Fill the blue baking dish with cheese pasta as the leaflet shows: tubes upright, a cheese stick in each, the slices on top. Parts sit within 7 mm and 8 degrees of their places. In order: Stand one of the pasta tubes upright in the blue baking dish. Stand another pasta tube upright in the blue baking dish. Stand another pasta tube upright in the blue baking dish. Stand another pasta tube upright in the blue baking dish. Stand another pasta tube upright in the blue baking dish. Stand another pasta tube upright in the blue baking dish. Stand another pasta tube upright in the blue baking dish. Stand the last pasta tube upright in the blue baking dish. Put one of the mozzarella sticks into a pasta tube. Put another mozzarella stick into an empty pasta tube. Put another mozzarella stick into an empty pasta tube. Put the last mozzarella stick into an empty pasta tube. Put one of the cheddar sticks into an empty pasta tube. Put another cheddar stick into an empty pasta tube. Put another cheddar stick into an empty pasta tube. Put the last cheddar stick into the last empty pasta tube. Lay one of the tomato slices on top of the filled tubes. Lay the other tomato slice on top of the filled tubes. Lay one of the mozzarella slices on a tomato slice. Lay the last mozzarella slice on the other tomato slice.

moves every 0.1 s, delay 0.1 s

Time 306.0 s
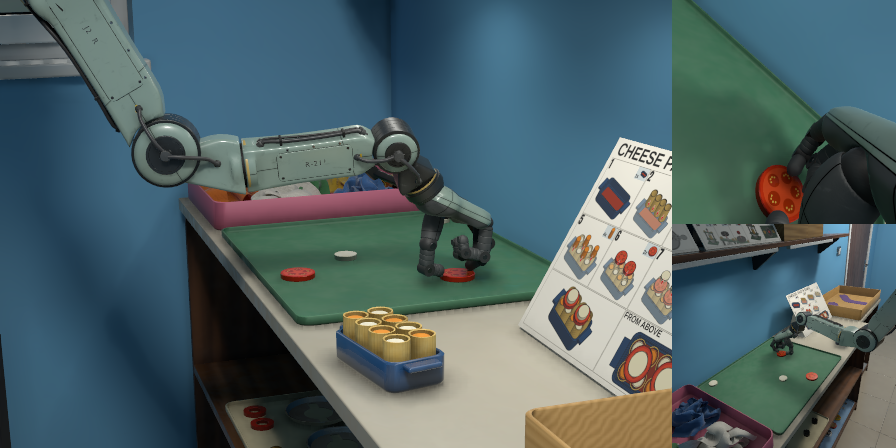C513 R546620673500600500591500542025t522525629i523585629m508552584r487549574e435562647

R500502500i500499501
hold
hold
hold
R500498501t500501500
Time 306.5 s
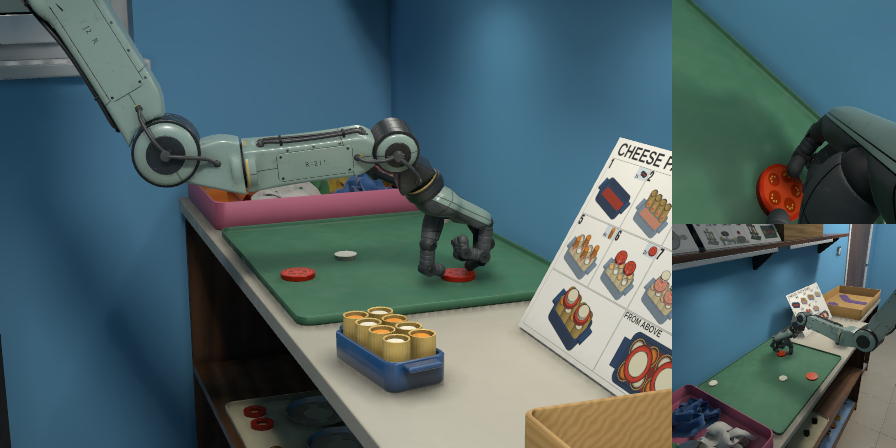C513 R546620673500600501591500542023t522526628i523584629m508552584r487549574e435562647

R500495501i500501501m500500502r500499502
R501491500t500498500i500503500m500500504r500499504
R501488500t500497500i500504500m500500505r500499505
R500487501m500500504
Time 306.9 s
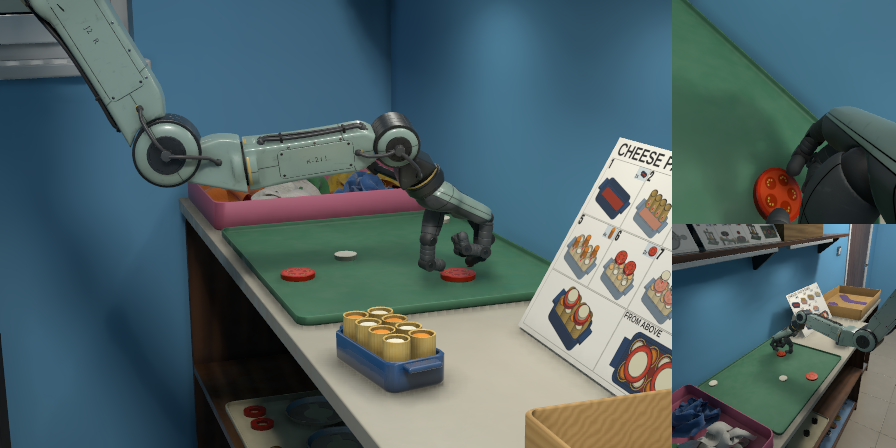C513 R546617673500600500591500542024t522526628i523586630m508552587r487548577e435562647

R500490503
R501494502
hold
hold
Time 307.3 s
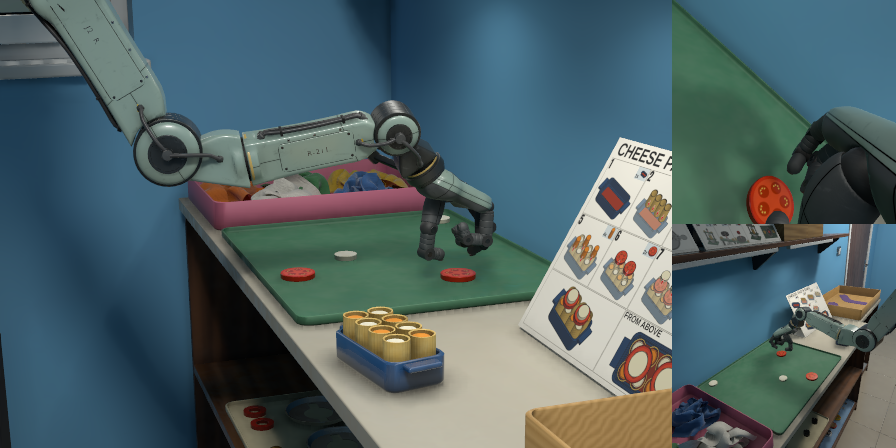C513 R546614674500600500591500542027t522524628i523588630m508552590r487548580e435562647

hold
Rt500499502i499501503
Rt500494510i497509512
Rt500482518i497522518
Rt501470517i498528514
Rt499472509i500521506
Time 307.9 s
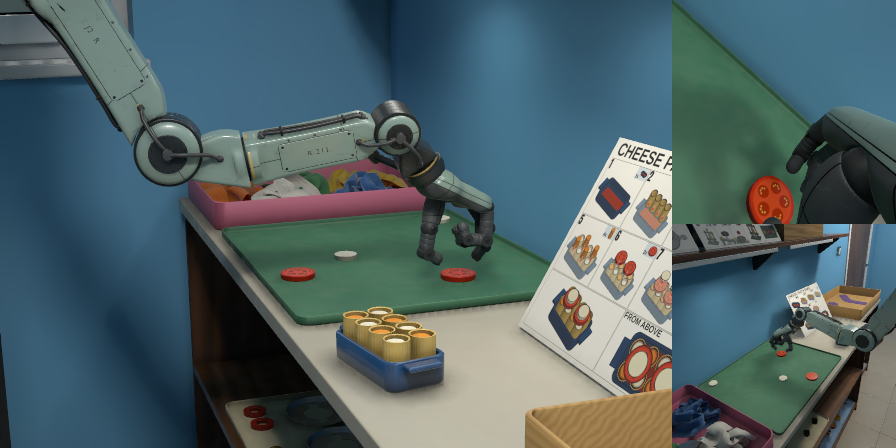C513 R546614674500600500591500542040t522517639i519600643m508552590r487548580e435562647

Rt498483501
Rt497493499i501506499
Rt498497499
hold
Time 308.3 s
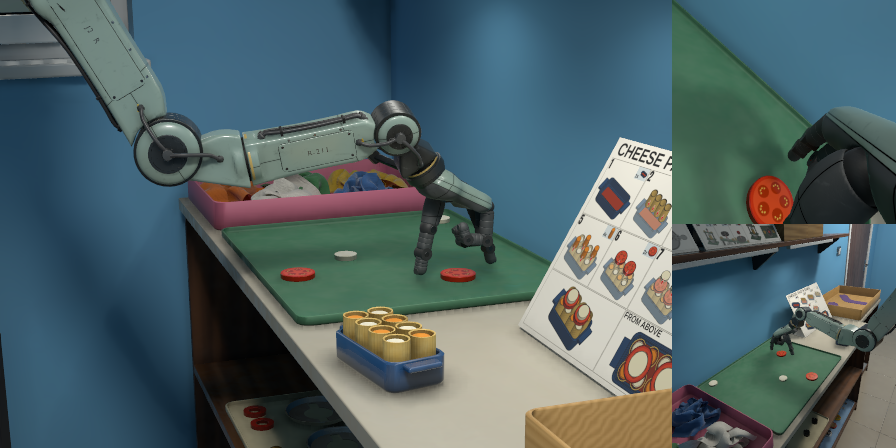C513 R546614674500600500591500542079t521489648i519622649m508552590r487548580e435562647

Ri500501500
hold
hold
hold
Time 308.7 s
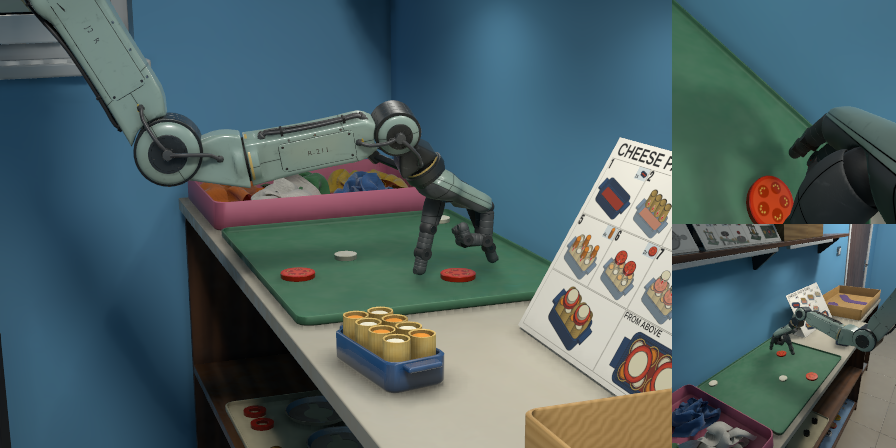C513 R546614674500600500591500542082t520487648i520625648m508552590r487548580e435562647

R500501500t500508501i500497501
R500503500t500511501i500494501
R501505500t500513501i500491502
R502506500t500511500i500490500
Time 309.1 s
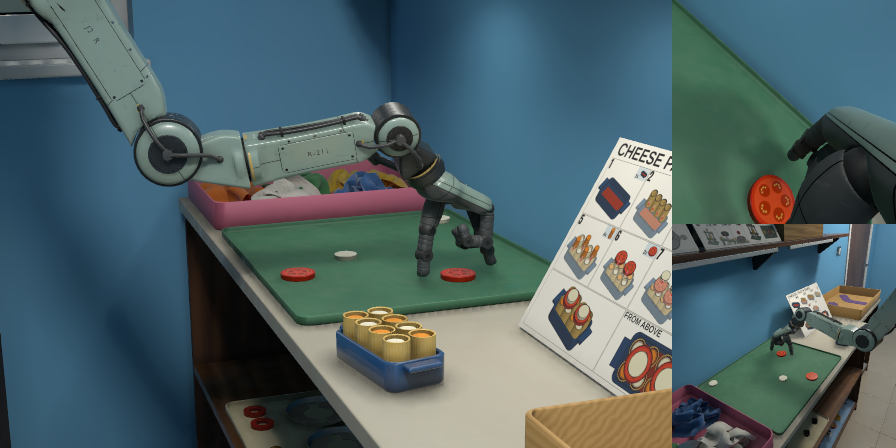C513 R547615674500600500591500542070t520496649i520620650m508552590r487548580e435562647

R501504501t500511500i500490500
R500503500t500511500i500490500
Rt500506500i500490500
R499501500t500505500i500495500
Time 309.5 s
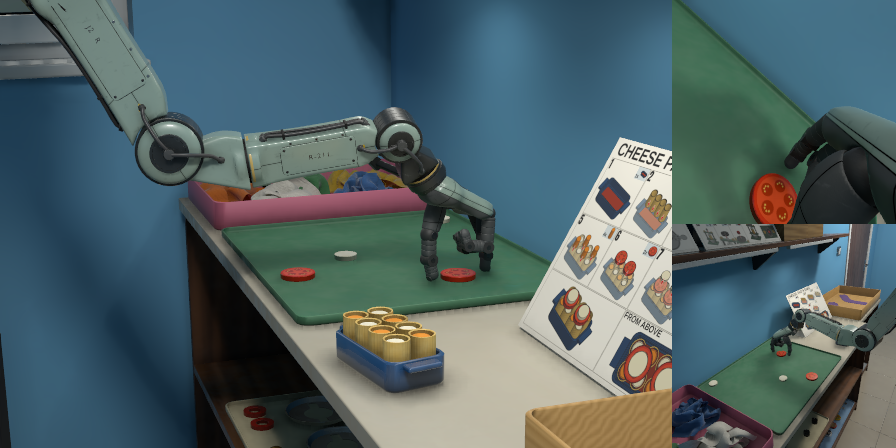C513 R547617674500600500591500542050t520510649i520607650m508552590r487548580e436562647

Ri499496500
R500501500t500499500
Rt500503500i500494500m500500498r500500499
R500501500t500508500i501491500m500499496r500500496
R500502500t500511499i501489499
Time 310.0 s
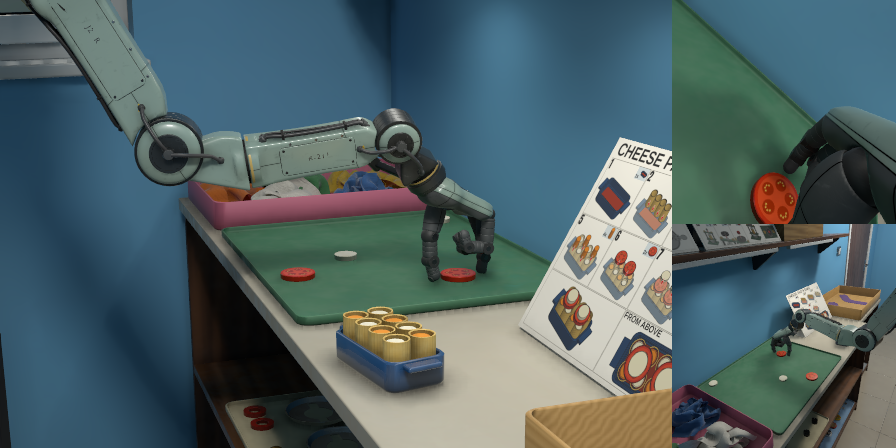C513 R547617674500600500591500542045t520512649i519600650m508552589r487548579e436562647

R500500500i501491499m500500496r500500496
Rt500505500i500496500m500500496r500500497
Rt500507500i500494500m500500496r500500497
Rt500508500i500493500m500500496r500500497
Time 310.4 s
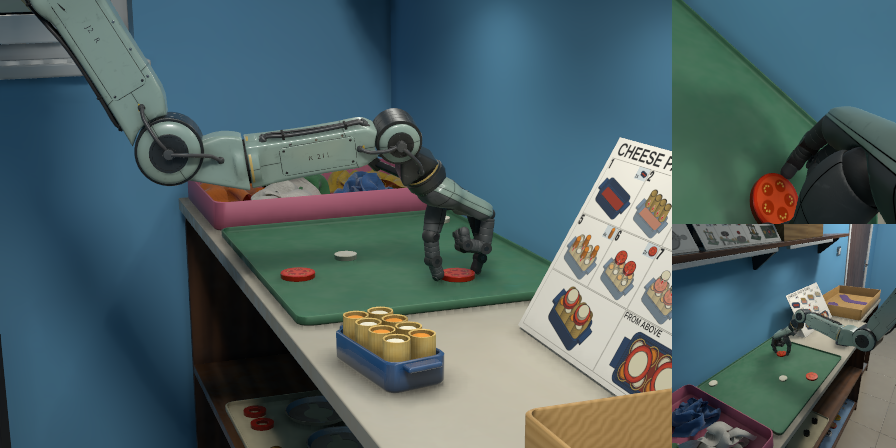C513 R547617674500600500591500542033t520520648i520592650m508552584r487548574e436562647

Rt500508499m500500496r500501497
Rt500507499m500501497r500501497
Rt500504499i500496499m500501499r500501499
Rt500501500i500499500m500500501r500499501
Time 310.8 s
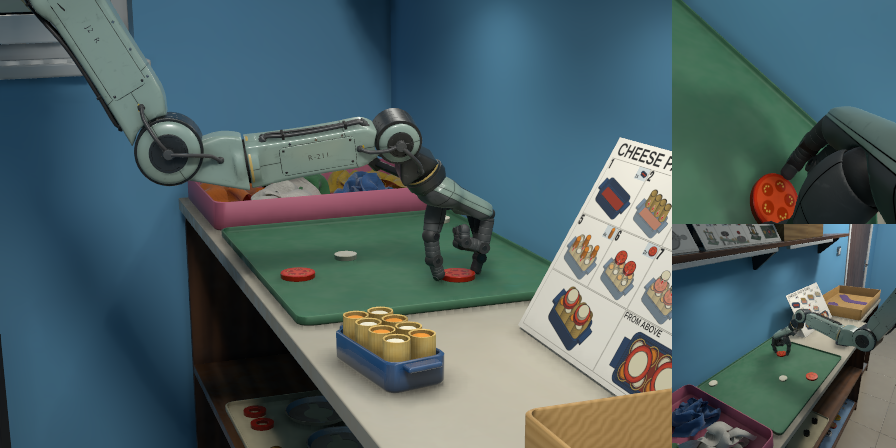C513 R547617674500600500591500542032t519521649i519591650m508552579r487549570e436562647

R500500500500500499500t500499500i500501500m500499502r500499502
hold
Rt500499500i500501500
Rt500499500i500501500
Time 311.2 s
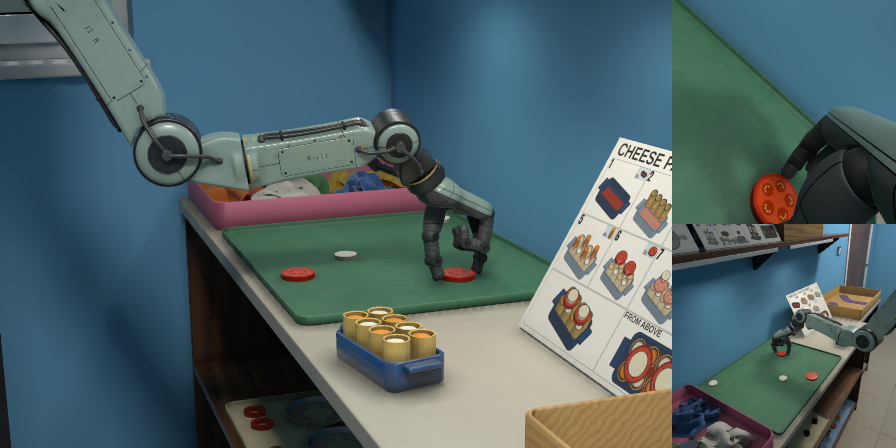C513 R547617674501600500591499542034t519519649i519593650m508551580r487548572e435562647

Rt500496500i500504500
Rt500492500i500507500m500500503r500500503
Rt500490500i500507500m500501506r500500505
Rt500491500i500504500m500501507r500500506
Rt500497500m500501505
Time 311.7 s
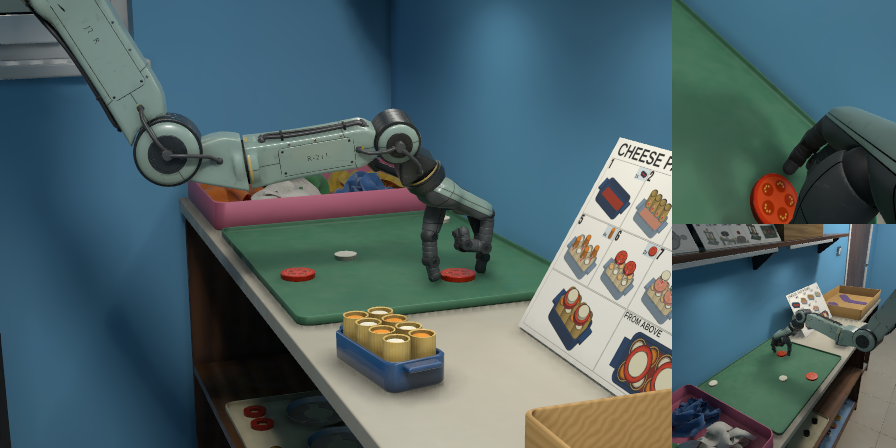C513 R547617674501600500591499542046t519511649i519600650m508552585r487548576e435562647

Rt500505500i500498500m500500504r500500503
Ri500495500
R500500500t500506500
Rt500505500i500495500
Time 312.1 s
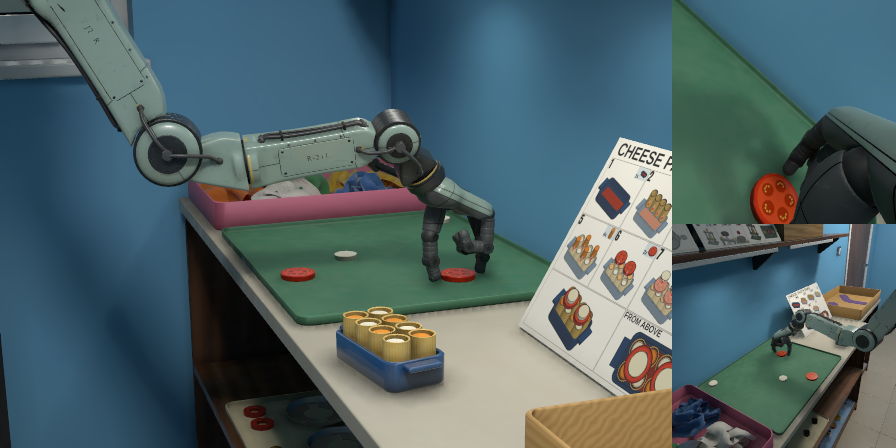C513 R547617674501600500591499542042t519514649i519597650m508552590r487548579e435562647

Rt500504500i500495500
Rt500504500i500495500
Rt500504500i500494500
Rt500504500i500494500
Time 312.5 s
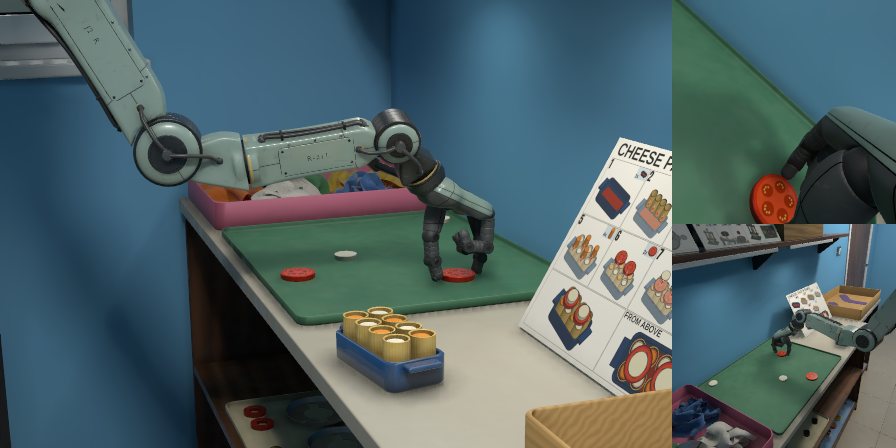C513 R547617674501600500591499542035t519518649i519592650m508552590r487548580e435562647

R500501500t501500500i500499500
Rt500502500i500497500m500500498r500500499
Rm500500497r500501497
R500502500t500504499i501496499m500500497r500500497
Rm500500497r500501497
Rt500504500
